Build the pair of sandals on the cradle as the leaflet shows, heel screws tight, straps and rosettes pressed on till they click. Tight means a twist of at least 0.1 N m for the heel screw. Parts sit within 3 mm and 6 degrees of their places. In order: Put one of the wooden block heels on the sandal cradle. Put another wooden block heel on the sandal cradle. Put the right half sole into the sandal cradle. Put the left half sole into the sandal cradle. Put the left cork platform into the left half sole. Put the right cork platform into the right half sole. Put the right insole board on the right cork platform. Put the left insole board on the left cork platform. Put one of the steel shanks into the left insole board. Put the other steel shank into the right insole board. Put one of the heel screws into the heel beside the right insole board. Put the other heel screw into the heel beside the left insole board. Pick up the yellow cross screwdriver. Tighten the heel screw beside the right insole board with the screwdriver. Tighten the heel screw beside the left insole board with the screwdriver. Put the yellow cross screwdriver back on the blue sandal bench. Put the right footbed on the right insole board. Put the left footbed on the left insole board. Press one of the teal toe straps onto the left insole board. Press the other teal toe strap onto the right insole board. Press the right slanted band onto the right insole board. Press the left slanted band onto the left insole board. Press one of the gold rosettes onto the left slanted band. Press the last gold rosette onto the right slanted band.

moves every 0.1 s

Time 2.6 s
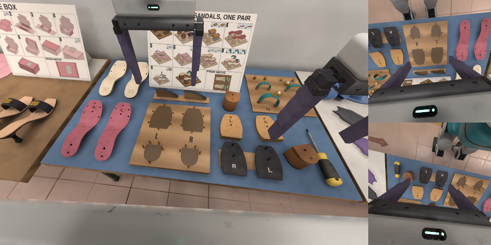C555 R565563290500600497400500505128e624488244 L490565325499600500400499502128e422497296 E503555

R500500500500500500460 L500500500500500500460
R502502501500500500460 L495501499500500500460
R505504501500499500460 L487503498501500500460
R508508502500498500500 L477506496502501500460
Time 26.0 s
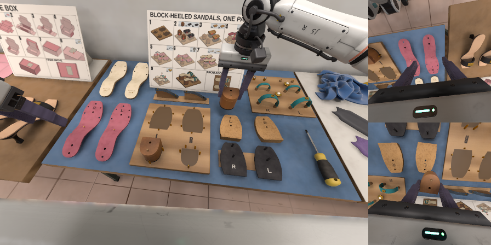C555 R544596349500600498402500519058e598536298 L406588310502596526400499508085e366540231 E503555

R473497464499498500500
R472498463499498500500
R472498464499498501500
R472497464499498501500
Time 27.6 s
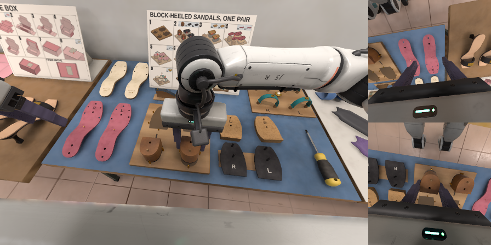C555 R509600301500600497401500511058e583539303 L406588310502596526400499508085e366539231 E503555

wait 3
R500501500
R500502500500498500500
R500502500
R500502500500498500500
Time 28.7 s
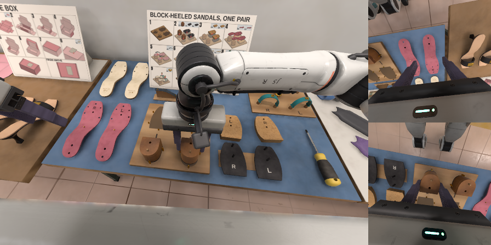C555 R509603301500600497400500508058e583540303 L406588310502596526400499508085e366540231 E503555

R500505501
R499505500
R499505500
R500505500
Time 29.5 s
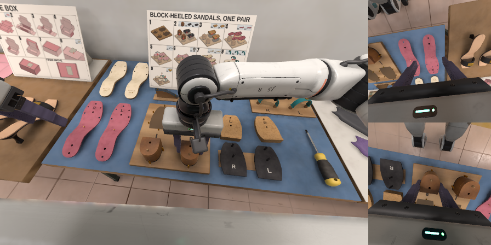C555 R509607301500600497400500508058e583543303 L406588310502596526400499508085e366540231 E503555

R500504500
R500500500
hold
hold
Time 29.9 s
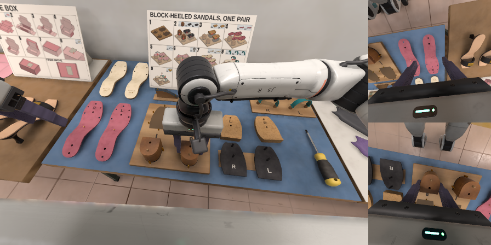C555 R509607301500600497400500508058e583543303 L406588310502596526400499508085e366540231 E503555

hold
hold
hold
R500500500500500500518
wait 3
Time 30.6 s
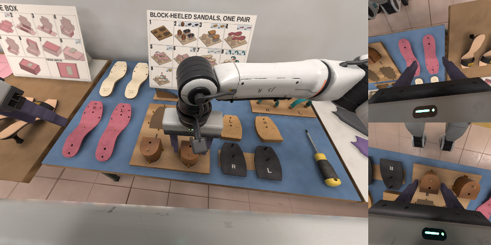C555 R509607301500600497400500508076e583543303 L406588310502596526400499508085e366540231 E503555

hold
hold
R500493500
R501485500
R501479500
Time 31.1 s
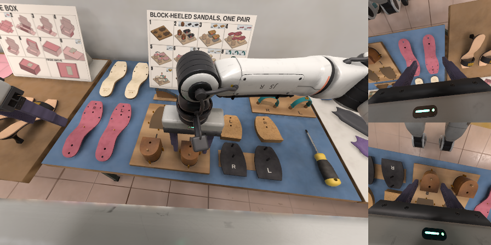C555 R509604301500600497400500508076e583541303 L406588310502596526400499508085e366539231 E503555

R501476499
R500479500
R501485500
R500492500
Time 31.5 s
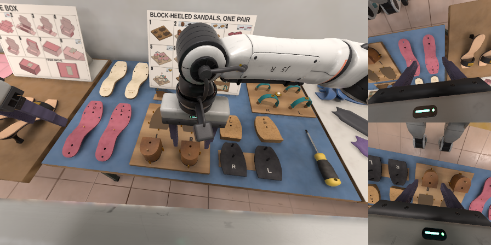C555 R509595301500600497400500508076e583536304 L406588310502596526400499508085e366540231 E503555

hold
R500500500
hold
R502500500500500500494
R507499500
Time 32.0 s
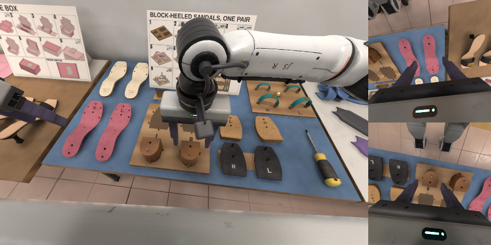C555 R510595301500600497400500508076e583536303 L406588310502596526400499508085e366540231 E503555

R514498499500501500500
R524496498500502500496
R532496498
R537500498500501500500
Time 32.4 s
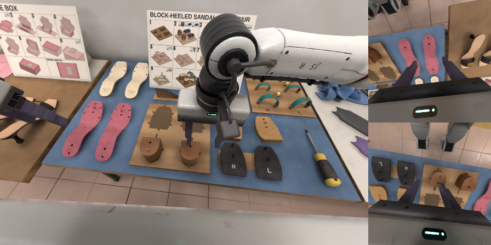C555 R519593301499600498400500510066e593536300 L406588310502596526400499508085e366540231 E503555

R540506498
R540512497499501499500
R538517497
R534523498
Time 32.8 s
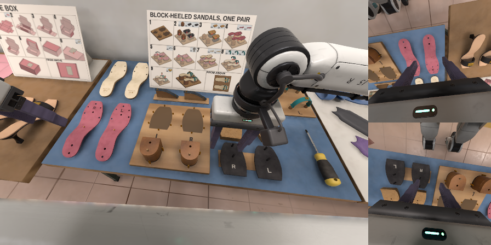C555 R536598300499600497401500511066e610539291 L406588310502596526400499508085e366540231 E503555

R529528498
R517529498
R507528500
R502522501
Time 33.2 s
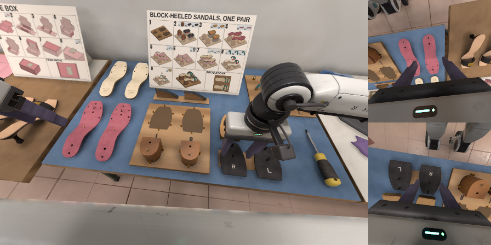C555 R545610300500600497401500511066e617545284 L405588310502596527400499508085e366540231 E503555

R501516500
R500508500
hold
hold
R500500500500500500494
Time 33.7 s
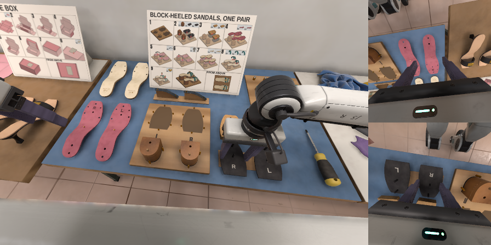C555 R545615300500600497401500511066e617547284 L406588310502596526400499508085e366540231 E503555

hold
hold
hold
R500500500500500500494
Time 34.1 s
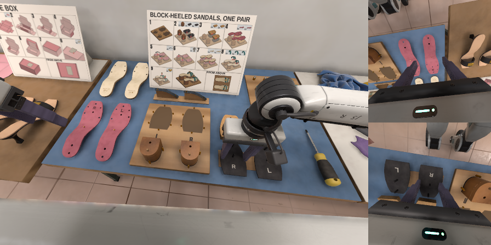C555 R545615300500600497401500511054e617547284 L406588310502596526400499508085e366539231 E503555

hold
R500500500500500500494
hold
R500500500500500500494
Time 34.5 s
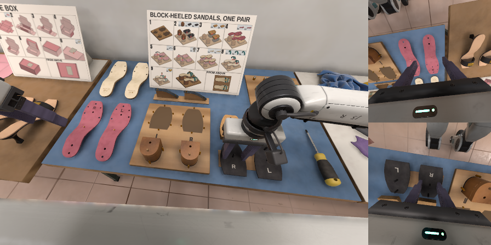C555 R545615300500600497401500511042e617547284 L406588310502596526400499508085e366539231 E503555

hold
R500500500500500500494
hold
R500500500500500500494
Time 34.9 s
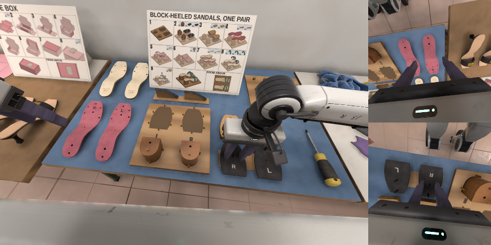C555 R545615300500600497401500511030e617547284 L406588310502596526400499508085e366540231 E503555

hold
R500500500500500500494
hold
R500500500500500500494
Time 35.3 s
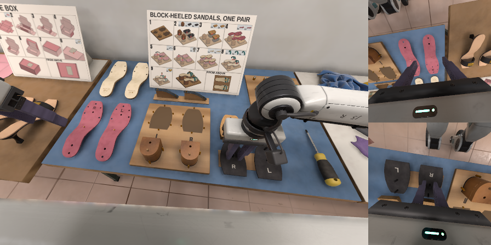C555 R545615300500600497401500511018e617547284 L406588310502596526400499508085e366540231 E503555

hold
R500500500500500500494
hold
R500500500500500500496
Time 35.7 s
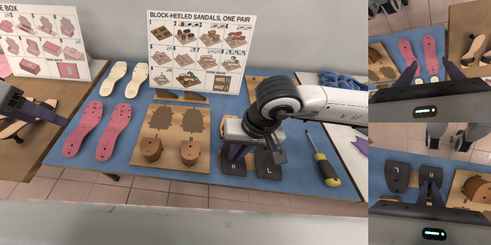C555 R545615300500600497401500511007e617547284 L406588310502596526400499508085e366540231 E503555

hold
R500500500500500500497
hold
hold
hold
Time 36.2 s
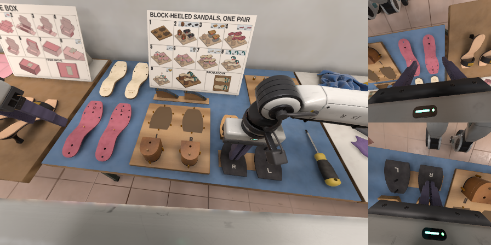C555 R545615300500600497401500511004e617547284 L406588310502596526400499508085e366540231 E503555

R500492500
R499484502
R496479511
R493479522
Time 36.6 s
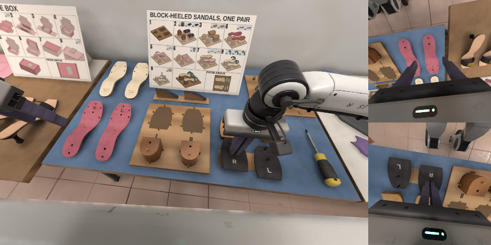C555 R544608303500600497401500511004e616545285 L405588310502596527400499508085e366540232 E503555

R490486533
R487492541
R485495544e478494518
R483496543
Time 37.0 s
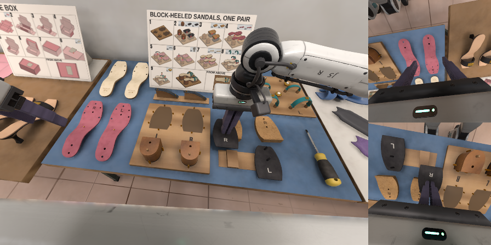C555 R538604320500600496401501511004e608542292 L406587310502596526400499508085e366539231 E503555

R476498538
R469499533
R463500527
R460502522
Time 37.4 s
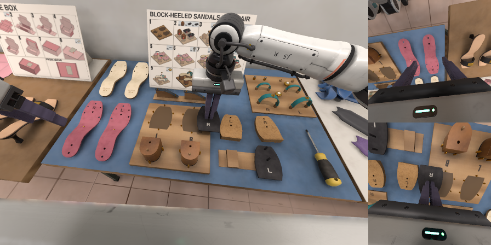C555 R523603333500600496401501511004e592541300 L406587310501596527400499508085e366539232 E503555

R464505517
R471507513
R483511507
R493513503
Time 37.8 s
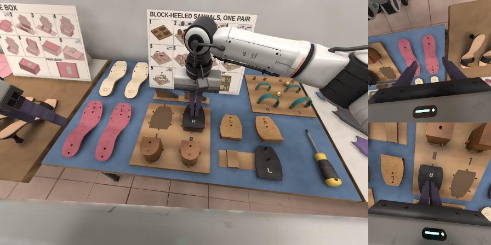C555 R513607338500600497401501511004e579542304 L406587310502596526400499508085e366539232 E503555

R498509500
hold
hold
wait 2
R500500501
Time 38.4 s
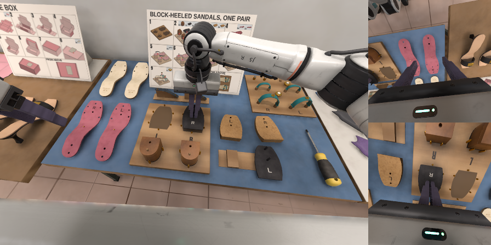C555 R513609338500600497401500511004e579543304 L406587310502596526400499508085e366539232 E503555

R499501500
R499502500
R499502500
R499502500
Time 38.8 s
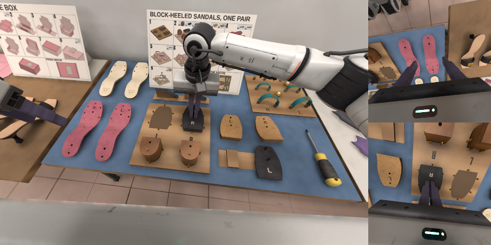C555 R512609338500600497401500511004e579543304 L406587310502596526400499508085e366539232 E503555

R500503500
R500504500
R500505500
R500505500
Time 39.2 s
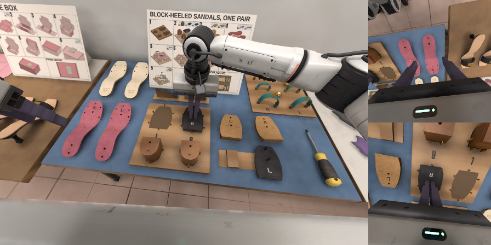C555 R512611338500600497401500511004e578544304 L406587310502596526400499508085e366539232 E503555

R500504500
R500504500
R500505500
R500504500
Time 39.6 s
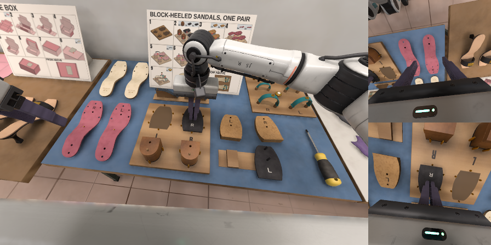C555 R512613338500600497401500511004e578545304 L406587310502596526400499508085e366539232 E503555

hold
R500500500
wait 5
R500500500500500500521
hold
hold
hold
hold
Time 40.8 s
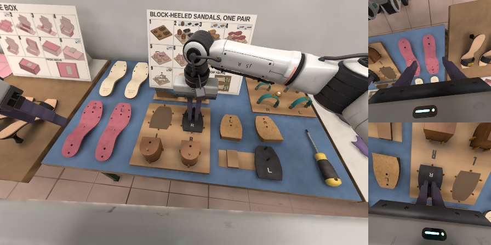C555 R512613338500600497401500511023e578545304 L406587310502596526400499508085e366539232 E503555

hold
hold
hold
R500492500
R501484499
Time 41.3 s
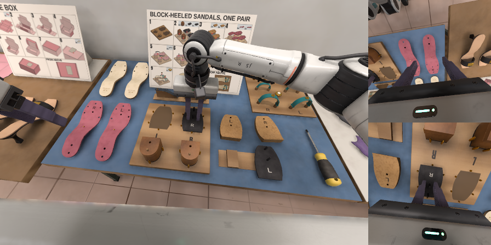C555 R512612338500600497401500511025e578544304 L406587310502596526400499508085e366539232 E503555

R504476497
R510473494
R523480488
R534492481
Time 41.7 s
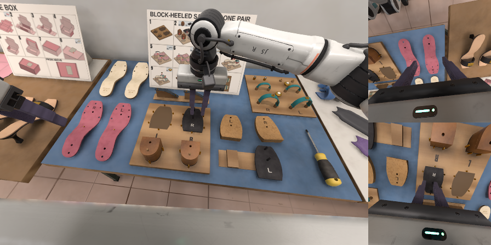C555 R518602335500600497401500511025e585540303 L406587310502596526400499508085e366539232 E503555

R539498478
R539499478
R539499477
R538500476
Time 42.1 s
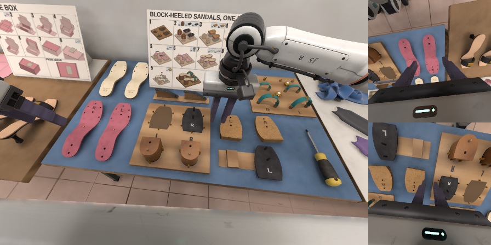C555 R534601326500600498401500511025e603540295 L406587310502596526400500508085e366539231 E503555

R537501474
R537502473
R536503472
R536503471
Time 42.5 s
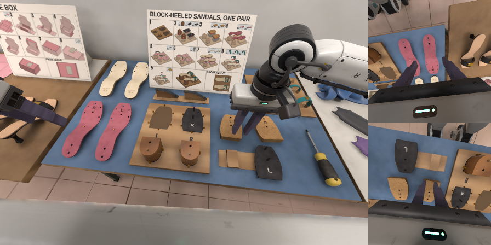C555 R551602314500600498401500511025e619540283 L406587310502596526400500508085e366539231 E503555

R536502471
R535503471
R534506471
R531510474
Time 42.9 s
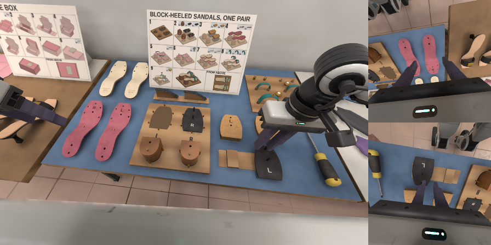C555 R566603302500600497401500511025e632540266 L406587310502596526400500508085e366539231 E503555

R521518483
R510524492
R503523498
R501516500
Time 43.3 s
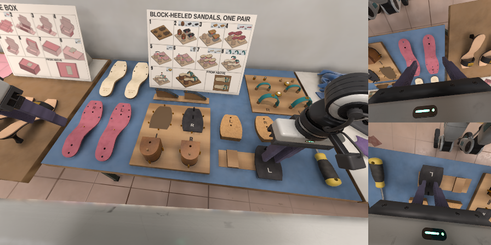C555 R572612297500600497401500511025e636542257 L406587310502596526400499508085e366539231 E503555

R500508500
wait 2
R500500500
R500500500500500500494
hold
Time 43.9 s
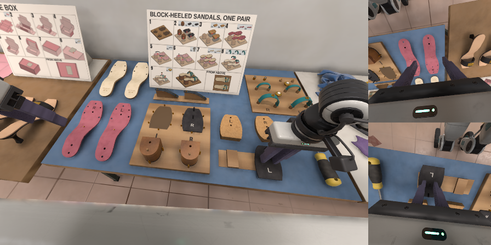C555 R572614297500600497401500511025e636543258 L406587310502596526400499508085e366539232 E503555

hold
R500500500500500500494
hold
R500500500500500500495
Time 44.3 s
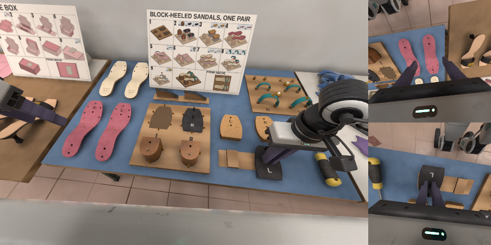C555 R572614297500600497401500511013e636543258 L406587310502596526400499508085e366539232 E503555

hold
R500500500500500500497
hold
hold
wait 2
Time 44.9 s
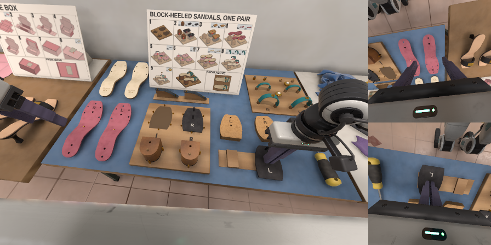C555 R572614297500600497401500511004e636543258 L406587310502596526400499508085e366539232 E503555

R500492500500500500504
R499483501
R493477507
R486476515e491492523
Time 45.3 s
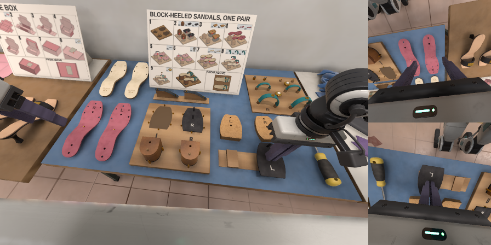C555 R571608298500600497401500511004e635541260 L405587310502596527400499508085e366539232 E503555

R477483525
R470492532
R467496535
R467497536
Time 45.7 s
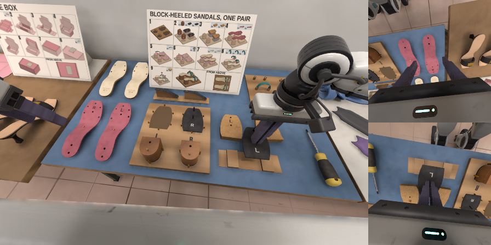C555 R559603311500600496401501511005e624541277 L406587310501596526400499508085e366539232 E503555

R467498536
R466498535
R465497534
R464497533
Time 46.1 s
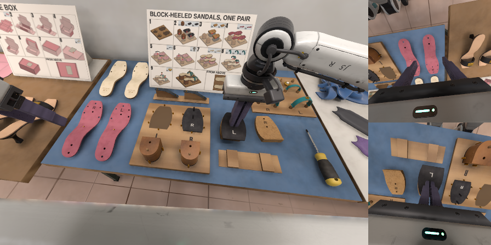C555 R544602326500600496401501511005e609541291 L406587310501596526400499508085e366539232 E503555

R461498527
R457499520
R454500514
R453501510
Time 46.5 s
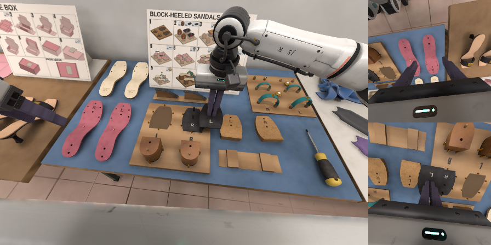C555 R525601335500600496401501511005e591540301 L406587310501596526400499508085e366539232 E503555

R452501508
R451500507
R452499507
R453500508
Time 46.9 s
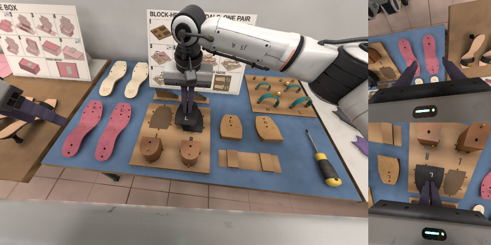C555 R504601338501600496401501511005e570539305 L406587310501596526400499508085e366539232 E503555

R453500508
R455502507
R463508506
R473514505
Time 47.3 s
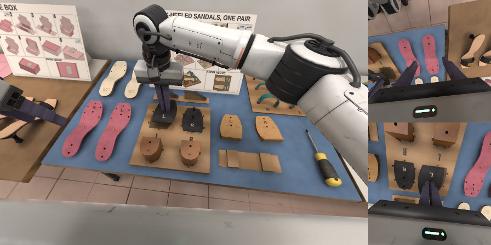C555 R485603340501600496401501511005e550539304 L406587310501596526400499508085e366539232 E503555

R486517503
R496515502
R500509501
hold
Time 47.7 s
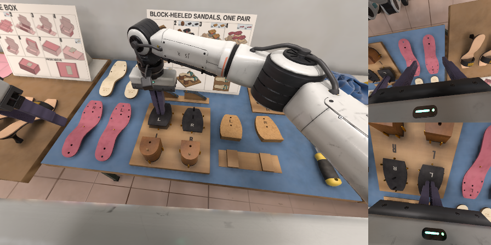C555 R481609341500600497401500511005e546541303 L406587310502596526400499508085e366539232 E503555

hold
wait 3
R500501500
R501502500
hold
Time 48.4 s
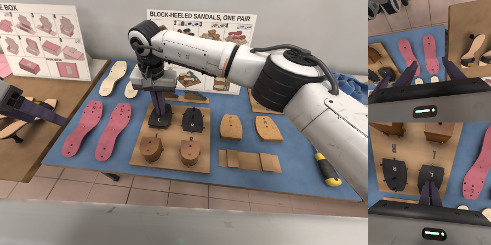C555 R482609341500600497401500511005e546542303 L406587310502596526400499508085e366539232 E503555

R500502499
R500504499
R500505500
R500504500
